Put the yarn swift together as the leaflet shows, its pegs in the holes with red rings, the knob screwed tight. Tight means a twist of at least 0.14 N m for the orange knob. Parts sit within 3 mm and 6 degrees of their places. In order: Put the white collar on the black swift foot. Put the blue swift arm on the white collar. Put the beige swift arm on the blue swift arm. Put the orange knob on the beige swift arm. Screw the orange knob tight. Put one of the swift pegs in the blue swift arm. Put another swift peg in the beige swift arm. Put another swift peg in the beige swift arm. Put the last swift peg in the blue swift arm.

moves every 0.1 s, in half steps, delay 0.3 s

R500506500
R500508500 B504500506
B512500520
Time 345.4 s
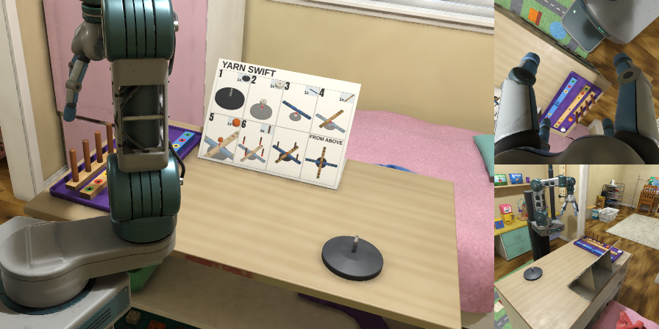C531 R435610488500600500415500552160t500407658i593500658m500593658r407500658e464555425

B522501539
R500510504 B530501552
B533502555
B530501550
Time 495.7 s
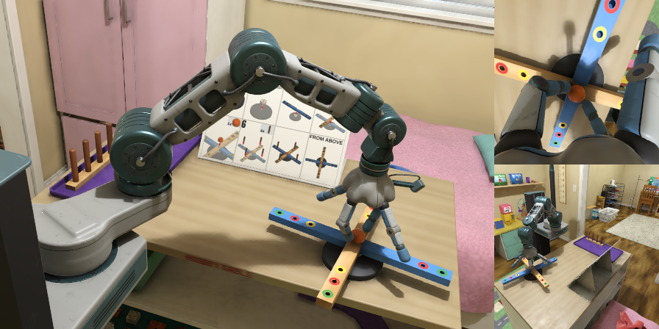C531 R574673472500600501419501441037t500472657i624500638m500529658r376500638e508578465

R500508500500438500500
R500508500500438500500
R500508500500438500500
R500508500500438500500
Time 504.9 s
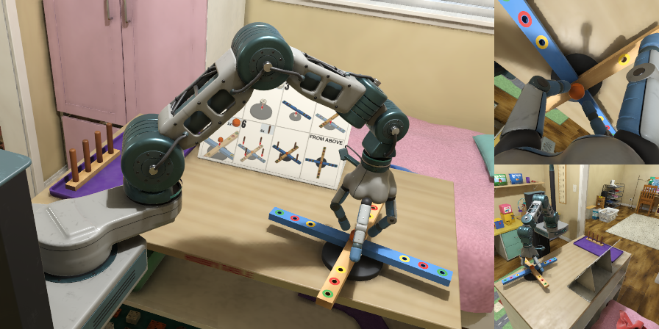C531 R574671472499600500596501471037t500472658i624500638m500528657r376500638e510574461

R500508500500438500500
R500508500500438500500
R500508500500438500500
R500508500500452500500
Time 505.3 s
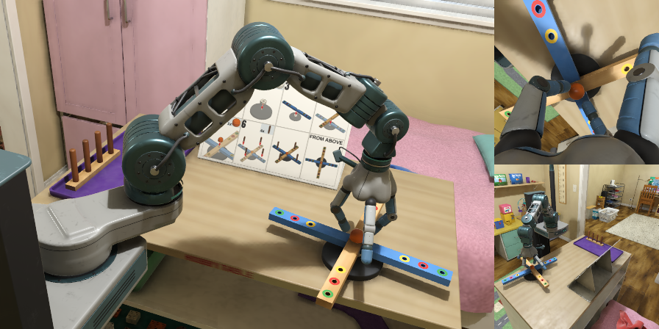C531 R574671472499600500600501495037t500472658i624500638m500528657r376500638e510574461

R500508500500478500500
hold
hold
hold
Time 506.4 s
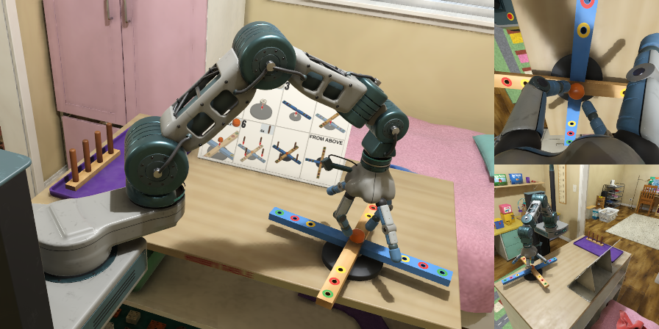C531 R574671472499600500592501539037t500472658i624500638m500528657r376500638e511574460

Rt500505500m500495500
Rt500505500m500495500
Rt500506500m500495500
Rt500506500m500495500
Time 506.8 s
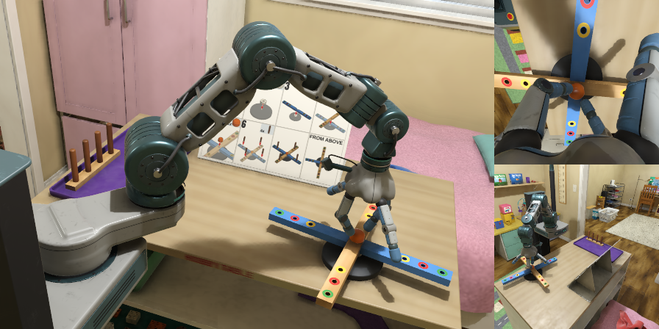C531 R574671472499600500592501539025t500478658i624500638m500522657r376500638e511574460

Rt500506500m500495500
Rt500506500m500495500
Rt500506499m500495500
Rt500501499m500495500
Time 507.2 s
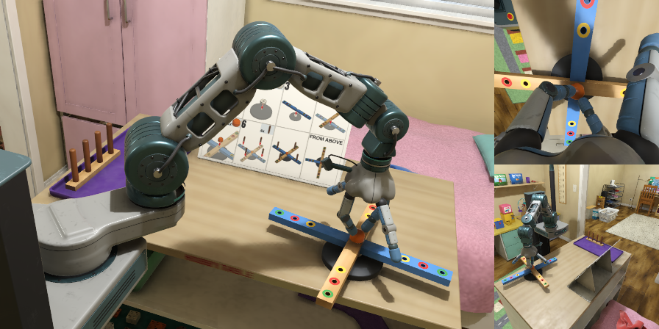C531 R574671472499600500592501539012t500485658i624500638m500516657r376500638e511574460

Rt500505497m500496497r501500501
Rt500508496i497500503m500492495r504500503
R498508500i494500505r506500505
Ri493500506r507500505
Ri493500506r505500504
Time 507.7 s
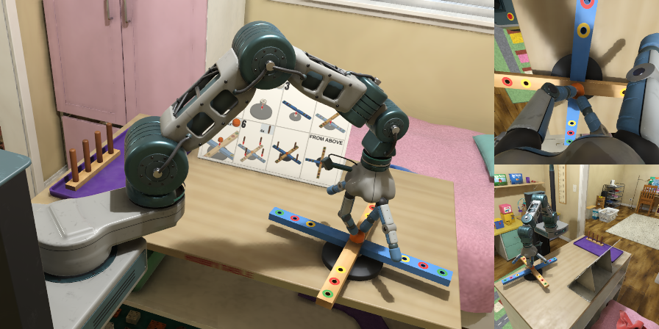C531 R574670472499600500592501539008t500487658i624500638m500513658r376500638e511574460

Rt500506497i493500505r505500504
Ri493500505
Ri496500503r504500503
Ri495500503r505500504
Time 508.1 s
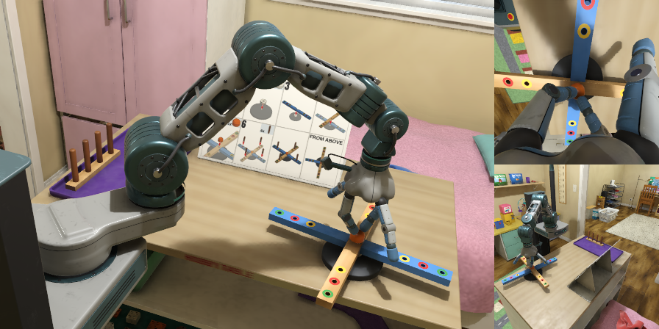C531 R573670472499600500592501539006t500488658i617500644m500514657r383500644e510573460

hold
Rr505500503
Ri496500502r506500504
R500508500
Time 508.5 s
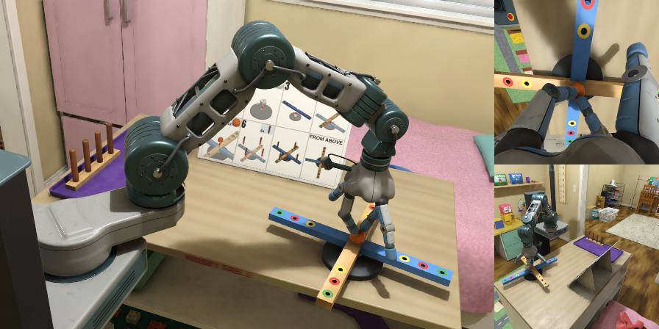C531 R573670472499600500592501539006t500488658i610500649m500513657r388500647e510573460

hold
hold
Rt500503498i498500502m500496498r502500501
Ri495500503r504500502
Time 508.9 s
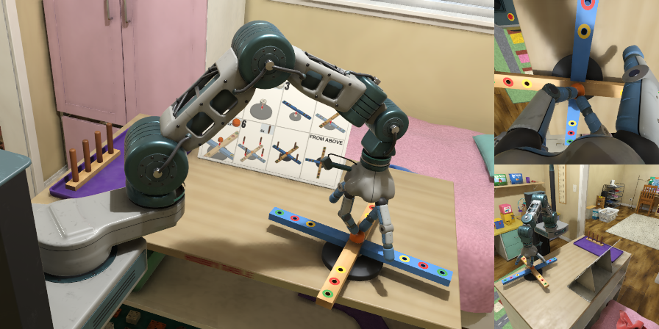C531 R573670472499600500592501539000t500492656i606500651m500509655r394500651e510573460

R500502500t500502502i519500486m500500503r481500486
Rt500501502
Rt500502501m500499502
Rt500501499i507500494m500499499
Rt500505498i501500500m500494497r499500499
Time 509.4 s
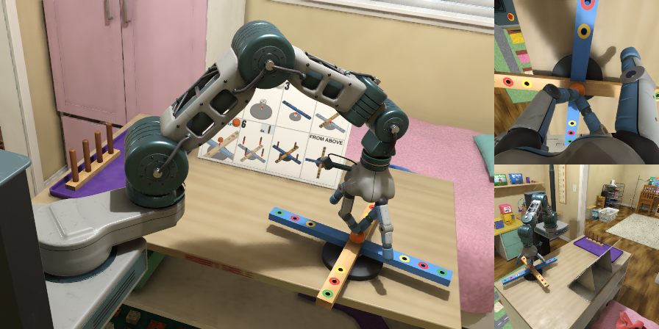C531 R573670472499600500592501539000t500493656i606500652m500509656r394500651e510573460

Ri497500503r502500502
Rt500488505i492500507m500510504r507500506
Rt500460509i484500512m500533509r516500512
Rt500434506i482500513m500562507r520500514
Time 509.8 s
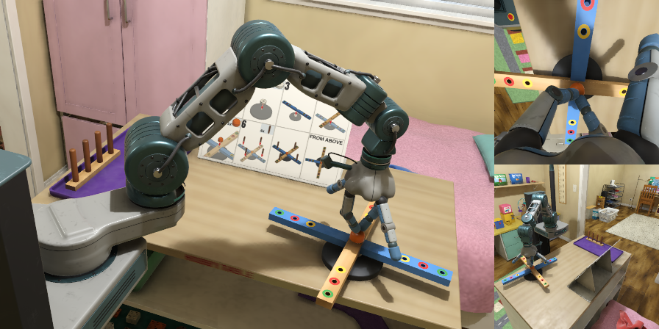C531 R573669472499600500592501539000t500493658i623500639m500509657r377500639e510573460

Rt500430496i478500513m500575497r521500513
Rt500450491i484500508m500557492r517500509
hold
Rt500490496i495500502m500513495
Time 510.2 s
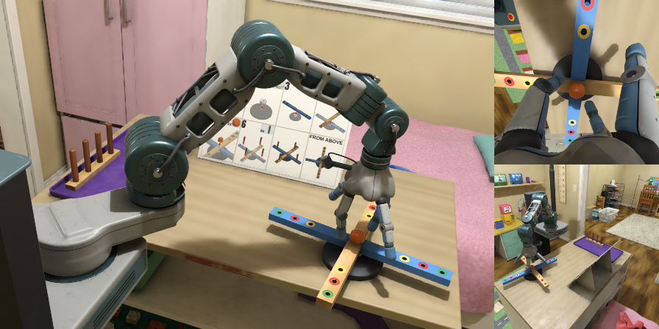C531 R573669472499600500592501539085t500444667i608500651m500548667r393500651e510573460

hold
R500508500500492500500t500507499i490500500m500494499r509500500
R500508500500472500500t500512500i487500500m500489500r513500500
R500508500500448500500t500512500m500489500
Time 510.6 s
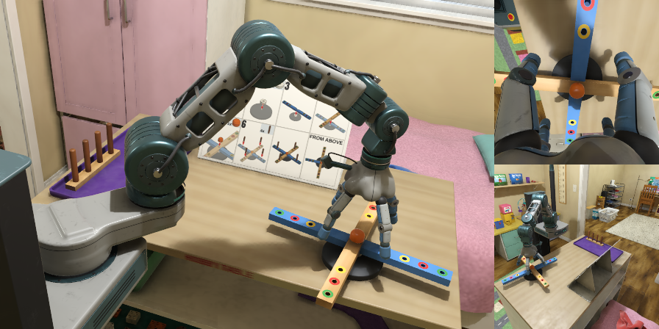C531 R573669472499600500592501539160t500407658i594500657m500592658r406500658e510573460

R500508500500420500500t500512500i490500499m500490499r510500499
R500508500500402500500t500512500i489500500m500490500r511500500
R500508498500394500500t500511500i489500500m500489500r511500500
R500508500502392502500t500511500i488500500m500489500r511500500
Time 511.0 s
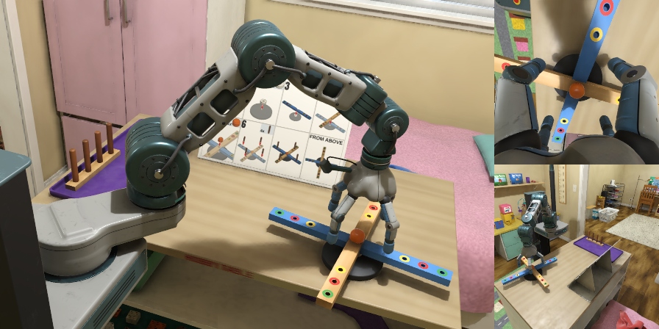C531 R573669472500600500577501564144t500419658i582500658m500582658r418500658e510573460

R500508500500394502500t500511500i489500500m500489500r511500500
R500508500500394500500t500511500i489500500m500489500r511500500
R500508500500394500500t500512500i488500500m500489500r511500500
R500508500502398500500t500512500i488500500m500489500r511500500
